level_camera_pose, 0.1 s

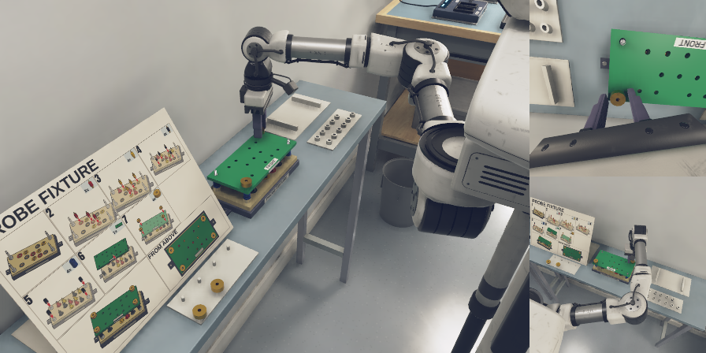R -20 622 1000, 0 100 0, -22 0 -98, 35. Base. Camera 710, -1 61 79, 100 1 0
R495656500500600500478500402035 B500500500

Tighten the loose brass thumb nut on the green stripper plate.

R495655500500600500526500403035
